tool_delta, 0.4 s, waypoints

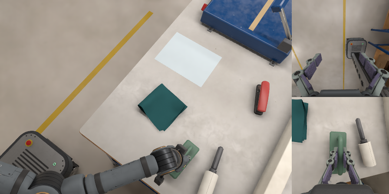R 152 892 164, 41 89 21, 72 -17 -67, 12. L -775 755 713, 0 100 0, 81 0 -59, 106. Camera 975, 1 91 41, 100 -1 0

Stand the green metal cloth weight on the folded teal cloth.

R593373485487495527488 L499499500500500500500
